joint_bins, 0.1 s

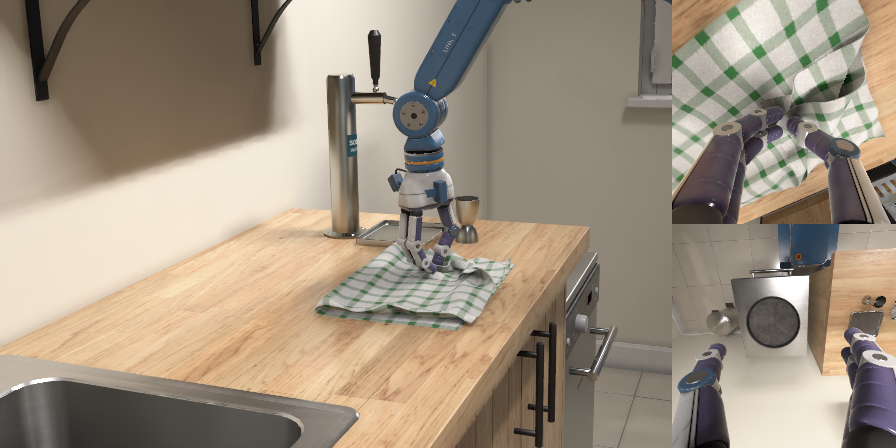R joints 164 1 84 -1 -79 -90, 532 -233 1334, 0 0 -100, 0 100 0, 126, tips 0 -75 146, 12 74 147, -12 74 147. L joints 125 30 93 -25 -34 54, 525 378 940, -4 -6 -100, -55 -83 7, 3, tips 0 11 145, 12 -9 147, -12 -8 147. Torso joints 838. Camera 76 1709 1340, 40 -88 -23, -91 -41 -4

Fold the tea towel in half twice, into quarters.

128 128 128 128 128 128 255 128 128 128 128 128 128 128 128 128 129 128 131 125 131 130 0 128 127 129 128 130 128 128 129 128 128
